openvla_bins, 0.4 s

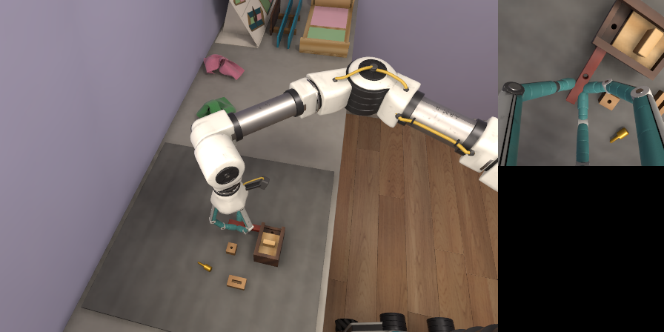R -30 153 881, 9 56 83, -24 82 -52, 9, tips 0 -15 199, 5 7 197, -6 7 197. Camera 846, -3 -60 -80

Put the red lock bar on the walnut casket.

130 129 127 128 128 128 0 128 128 128 128 128 128 128 128 128
